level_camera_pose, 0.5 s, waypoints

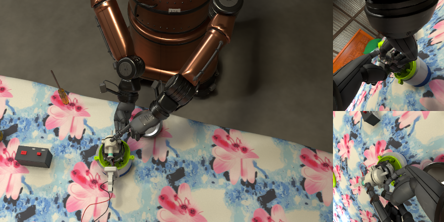R -132 1102 466, 6 15 -99, -31 94 12, 0, tips 14 33 91, 16 46 92, 6 38 52, -8 36 47. L -89 1114 478, -22 96 -18, 80 28 53, 5, tips 19 -60 89, 22 -120 82, 4 -34 54, -8 -32 49. Camera 1273, 1 89 45, 100 -1 0
R467775366506515401469594512000t500500500i500500500m500500500r500500500 L478779370478596482580528553005t500500500i500500500m500500500r500500500

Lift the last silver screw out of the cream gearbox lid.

R467776367506515401469594512000t502513492i503487491 L478779369479596483580527553004i502502501
